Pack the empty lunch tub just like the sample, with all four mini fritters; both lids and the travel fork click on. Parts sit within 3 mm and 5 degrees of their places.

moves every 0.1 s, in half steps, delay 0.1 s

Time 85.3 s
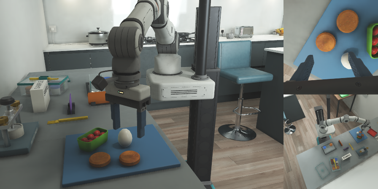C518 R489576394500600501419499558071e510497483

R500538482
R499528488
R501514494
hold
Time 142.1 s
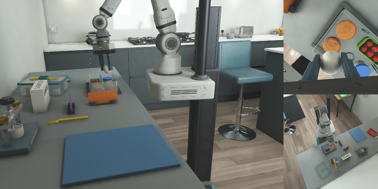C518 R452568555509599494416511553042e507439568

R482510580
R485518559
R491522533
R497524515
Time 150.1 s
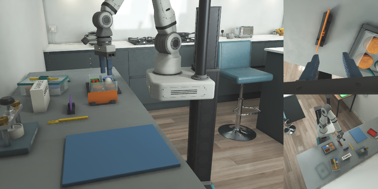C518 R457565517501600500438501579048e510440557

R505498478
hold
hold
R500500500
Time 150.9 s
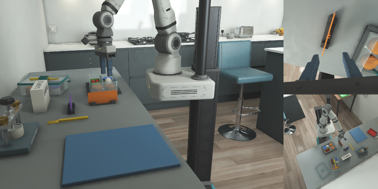C518 R458564513500600500440500580048e509440555

R492522492500518500500
R488528491500522500500
R487534487500526500496
R487538487500530500493
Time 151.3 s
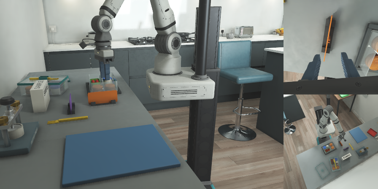C518 R456569512500600500452500588038e506442552

R489538486500528500496
R489532488500526500497
R489526490500520500500
R492518494500514500500
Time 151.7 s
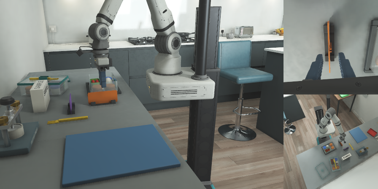C518 R453577509501600500470500595032e499445546

R495510497500508500500
hold
hold
hold
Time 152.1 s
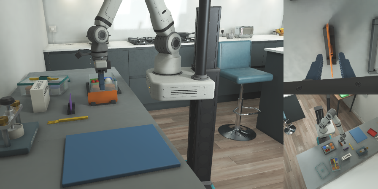C518 R452579508501600500475500597032e497447544

R500504500
R500510500500500500497
R500516500
R500520502
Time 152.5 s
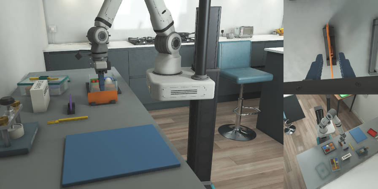C518 R452580508501600500475500597032e496447544

R500522502498500500496
R500522502498500500497
R500518500
R500512500
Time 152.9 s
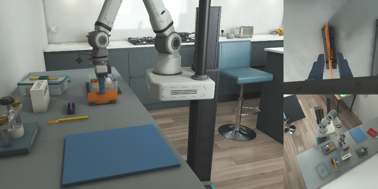C518 R452585509501600499475501597026e494449542

R500506500
hold
hold
R500500500500500500493
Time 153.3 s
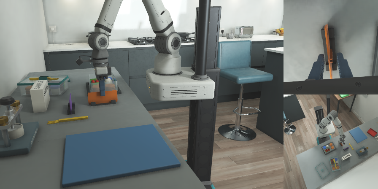C518 R452586509501600499475501597026e492450541

hold
hold
hold
R500498500500500500493
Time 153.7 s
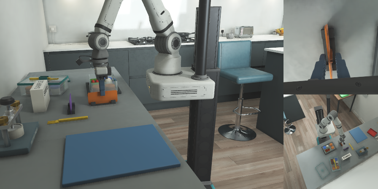C518 R452586509501600499475501597019e492450541

hold
R500500500500500500496
hold
R500500500500500500497
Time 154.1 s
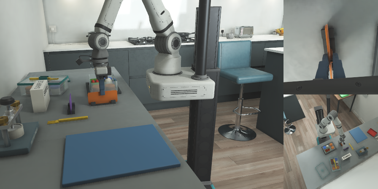C518 R452586509501600499475501597007e492450541

hold
hold
hold
hold
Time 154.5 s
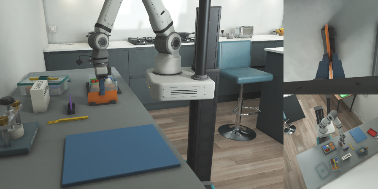C518 R452586509501600499475501597007e492450541

R500496500
R500492500
R500488500
R500488500
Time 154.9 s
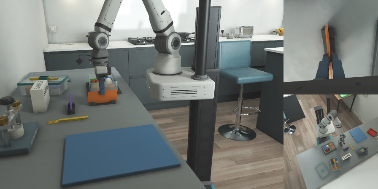C518 R452585509501600499475501597007e493449542

R500488500
R500488500
R500488500
R500490500
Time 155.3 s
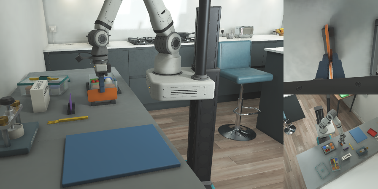C518 R452582509501600499475501597007e494448543

R500492500
R500494500
hold
hold
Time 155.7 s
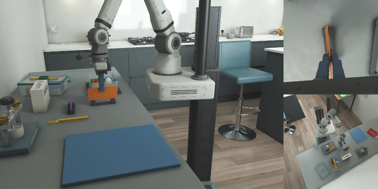C518 R452581509501600499475501597007e495448544

hold
R502492500
R502482500
R500470500
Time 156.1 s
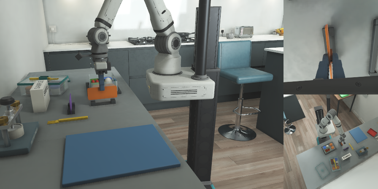C518 R453580509501600500475501597007e496447544

R500464502
R501456504
R499450506
R498454517
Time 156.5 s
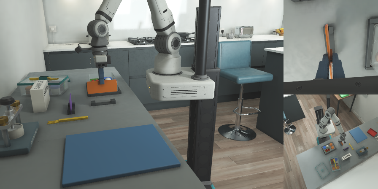C518 R453572509501600499475501597007e500445548

R495466530
R492482547
R489494560
R491498566502500501500
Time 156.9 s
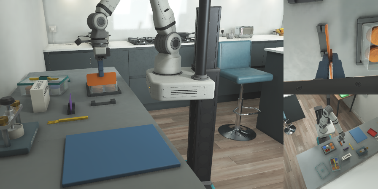C518 R451566516501600499475501597007e505442554

R489498566
R491498566
R489500566
R489500566
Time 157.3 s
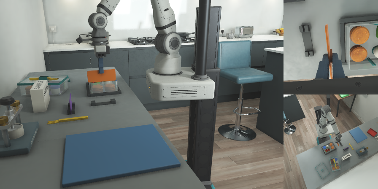C518 R449566530500600500475500597007e506440559

R489500566
R491500566
R491500566
R489498566
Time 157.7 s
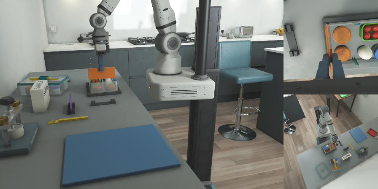C518 R447566544500600500475500597007e507439564

R489500566
R489502566
R489504560
R491508543
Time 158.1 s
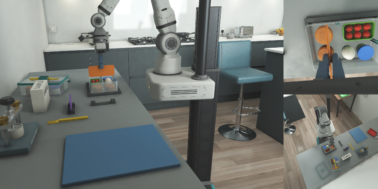C518 R444566558500600500475500597007e507439568

R496512526
R498514511
R500516502
hold
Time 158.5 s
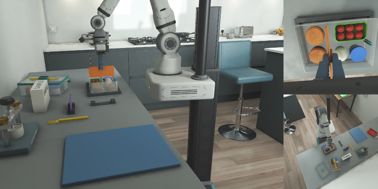C518 R444569562500600500475500597007e505440570

R500504500
hold
hold
hold
